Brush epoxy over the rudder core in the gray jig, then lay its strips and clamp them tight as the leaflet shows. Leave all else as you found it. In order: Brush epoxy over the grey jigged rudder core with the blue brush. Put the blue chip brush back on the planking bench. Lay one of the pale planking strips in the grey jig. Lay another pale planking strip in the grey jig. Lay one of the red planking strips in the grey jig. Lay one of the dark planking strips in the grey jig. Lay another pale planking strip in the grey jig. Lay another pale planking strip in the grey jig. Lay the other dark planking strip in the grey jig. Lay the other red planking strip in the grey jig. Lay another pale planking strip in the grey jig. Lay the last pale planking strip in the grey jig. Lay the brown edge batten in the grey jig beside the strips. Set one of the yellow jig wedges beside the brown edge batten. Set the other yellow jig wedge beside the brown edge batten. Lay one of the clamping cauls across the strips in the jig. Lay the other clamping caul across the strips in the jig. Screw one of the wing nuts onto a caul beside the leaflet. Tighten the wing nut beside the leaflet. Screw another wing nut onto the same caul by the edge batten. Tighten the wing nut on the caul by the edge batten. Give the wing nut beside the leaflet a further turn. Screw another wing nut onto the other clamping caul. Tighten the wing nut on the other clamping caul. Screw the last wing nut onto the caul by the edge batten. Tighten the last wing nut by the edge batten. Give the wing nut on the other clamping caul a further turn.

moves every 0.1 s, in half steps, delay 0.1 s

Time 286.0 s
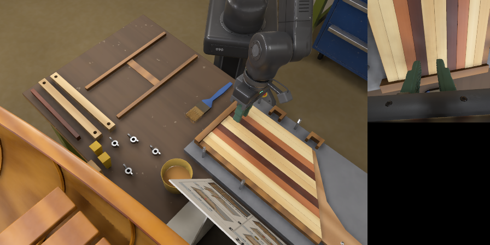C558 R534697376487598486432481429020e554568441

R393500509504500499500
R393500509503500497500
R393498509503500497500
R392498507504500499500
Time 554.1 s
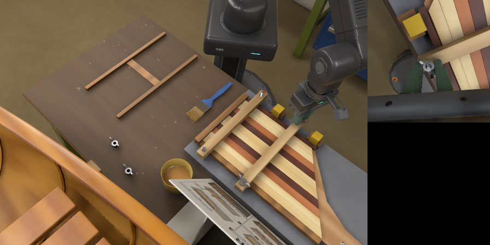C558 R581696374500600500411500455018e574571438

hold
hold
hold
hold
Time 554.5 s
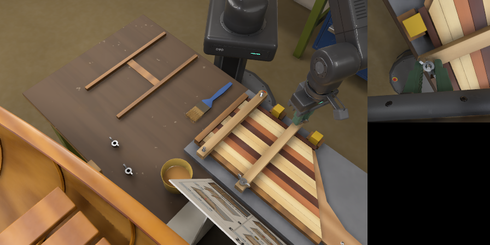C558 R581696374500600500411500455018e574571438

hold
hold
hold
hold
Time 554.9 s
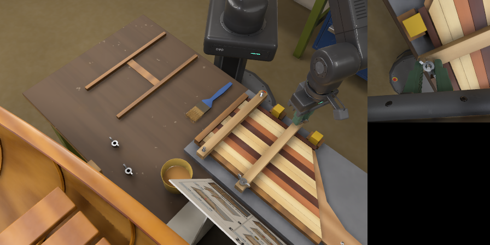C558 R581696374500600500411500455018e574571438

hold
hold
hold
hold
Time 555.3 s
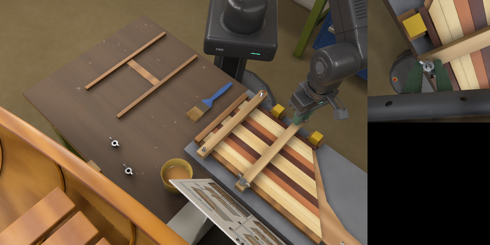C558 R581696374500600500411500455018e574571438

hold
R499498504500502500522
hold
hold
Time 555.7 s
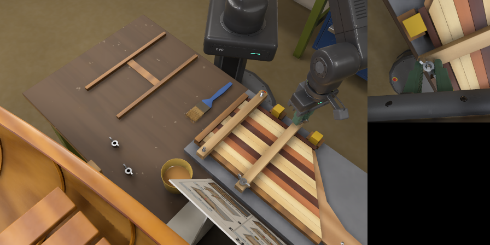C558 R581696374500600500411500455018e574571438

hold
hold
hold
R499488502
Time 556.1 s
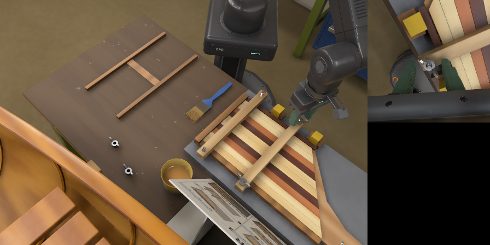C558 R581696374500600500410500456040e574571438

R499466502
R492452494
R480454479
R460466461500496500510
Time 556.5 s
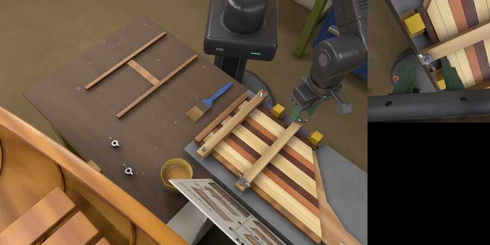C558 R579688372500600500410500456040e572569442

R442478441500492500500
R430490428500490500500
R427496425500490500500
R427498425500488500500
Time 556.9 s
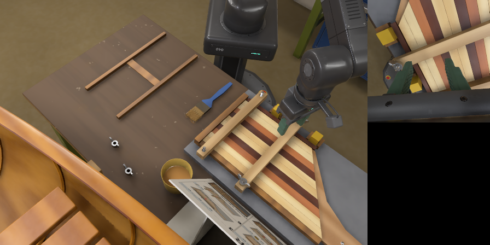C558 R566685357500600500414500450050e566573433

R427498425500488500500
R427500425500488500500
R427500425498488501500
R430504428498490501500
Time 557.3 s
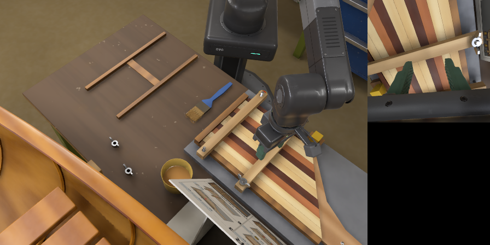C558 R550685340500600501419501442050e560582420

R439510436498492501500
R451516449498494501500
R469520469
R486522485
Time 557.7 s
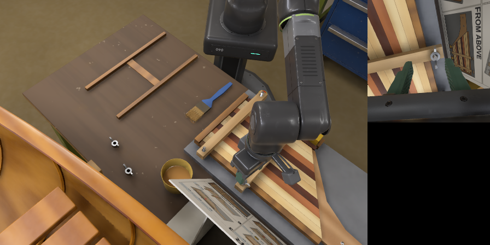C558 R539689329500600500422501438050e555590411

R495524495
R498528501
R501528502500500500500
R501522502
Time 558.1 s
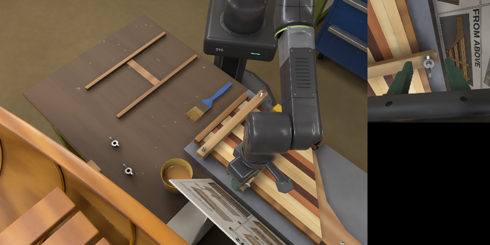C558 R538695328500600500421500438050e554593408

hold
hold
R501498502500500500460
R501498502500500500460
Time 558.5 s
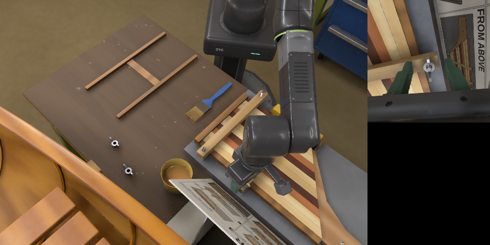C558 R538697328500600500422500438050e554594408

R501498502500500500460
R499498502500500500462
hold
hold
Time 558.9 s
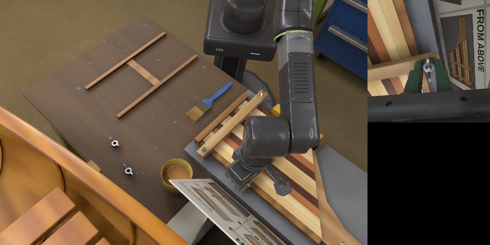C558 R538697328500600500422500438018e554594408

hold
hold
hold
hold
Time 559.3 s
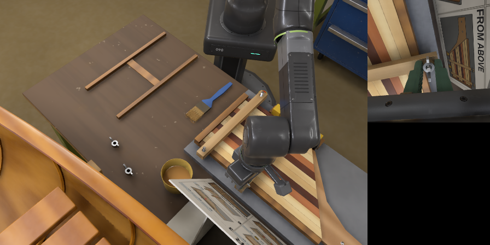C558 R538697328500600500422500438018e554594408

hold
hold
hold
hold
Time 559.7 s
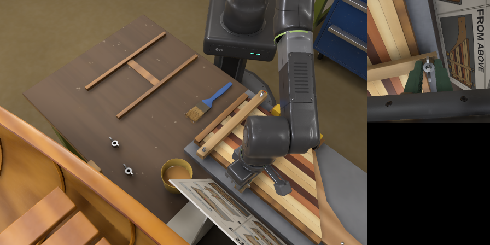C558 R538697328500600500422500438017e554594408

hold
hold
hold
hold
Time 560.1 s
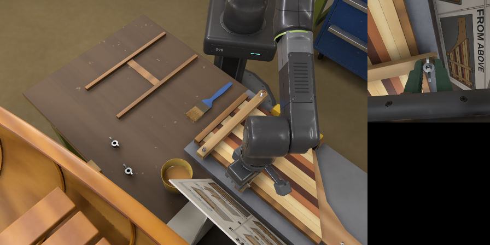C558 R538697328500600500422500438017e554594408

hold
R501498504500544500504
R501498504500588500500
R501498504500604500500
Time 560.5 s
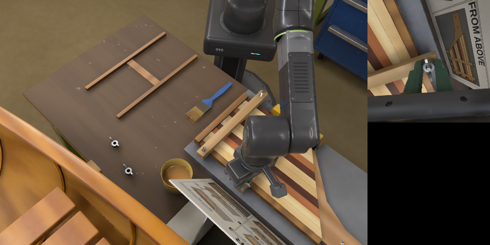C558 R538696328500600500406500466017e554593408

R501500504500606500500
R502500501500606500500
R502500501500606500500
R501498502500608500500
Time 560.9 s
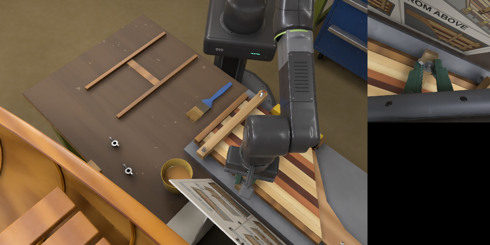C558 R538696328500600500409500541018e554593408

R501498502500608500500
R501498502500610500500
R501498502500604500500
R501498502500568500504
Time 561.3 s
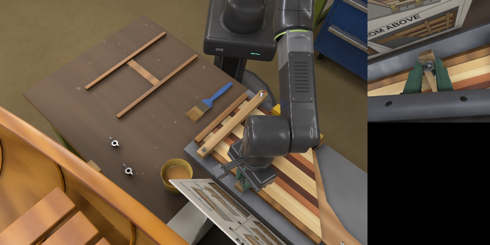C558 R538697328500600500462500592019e554593408

R501498502500530500500
R501498502500514500504
hold
hold
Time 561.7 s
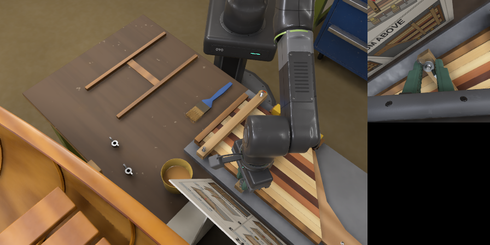C558 R538697328500600500470500595020e554593408

hold
hold
hold
hold
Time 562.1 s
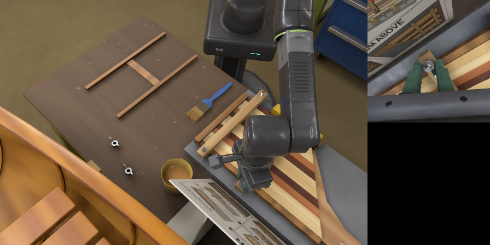C558 R538697328500600500471500596020e554593408

hold
hold
hold
hold
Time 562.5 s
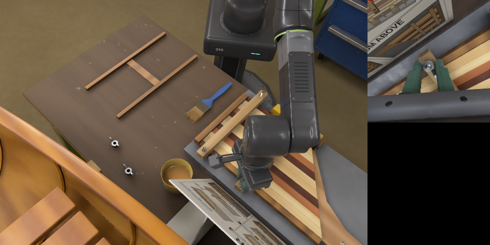C558 R538697328500600500471500596020e554593408

hold
hold
hold
hold
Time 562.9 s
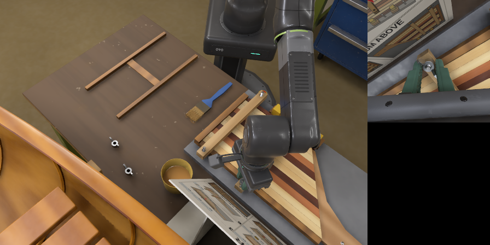C558 R538697328500600500471500596021e554593408

hold
hold
hold
R501498502500506500504
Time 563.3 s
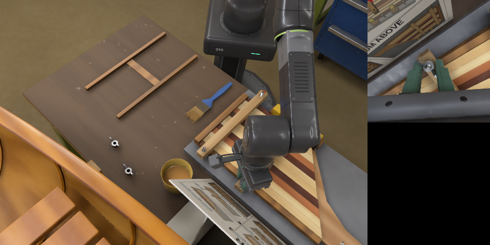C558 R538697328500600500472500596021e554593408

hold
hold
hold
hold
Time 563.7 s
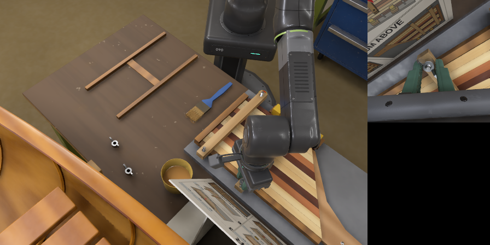C558 R538697328500600500472500596021e554593408

hold
hold
hold
hold
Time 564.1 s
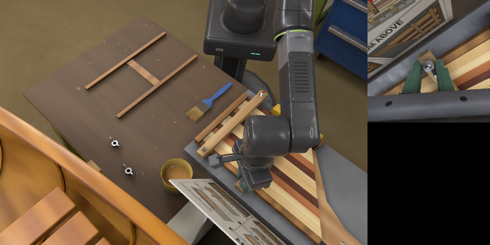C558 R538697328500600500472500596021e554593408

hold
hold
hold
hold
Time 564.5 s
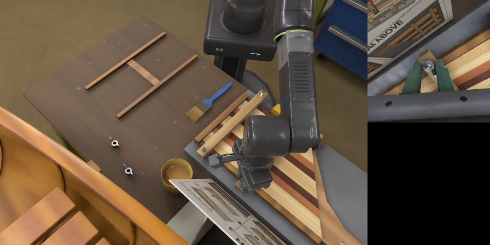C558 R538697328500600500472500596021e554593408

hold
hold
hold
hold
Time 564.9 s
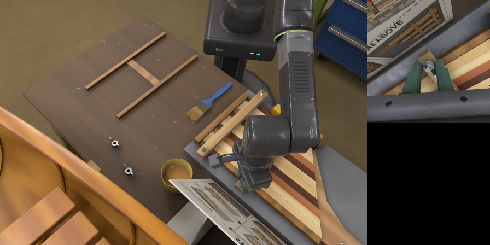C558 R538697328500600500472500596021e554593408

hold
hold
hold
hold
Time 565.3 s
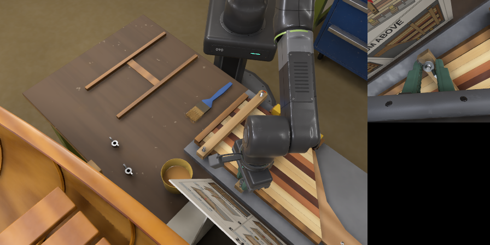C558 R538697328500600500472500596021e554593408

hold
hold
hold
hold
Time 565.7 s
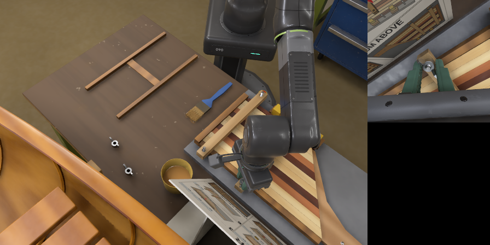C558 R538697328500600500472500596021e554593408

hold
hold
hold
hold
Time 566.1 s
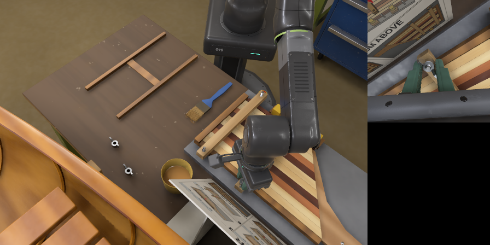C558 R538697328500600500472500596021e554593408

hold
hold
hold
hold
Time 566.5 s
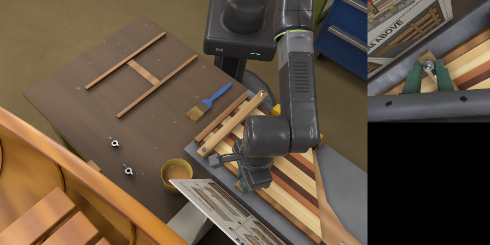C558 R538697328500600500472500596021e554593408

hold
hold
hold
hold
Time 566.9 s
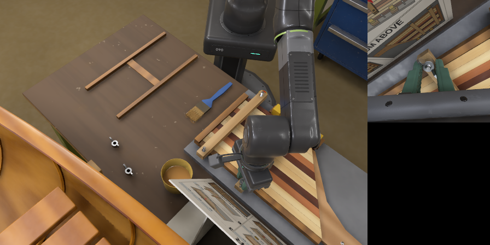C558 R538697328500600500472500596021e554593408

hold
hold
hold
hold
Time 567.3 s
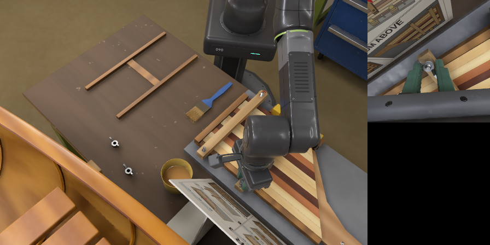C558 R538697328500600500472500596021e554593408

hold
hold
hold
hold
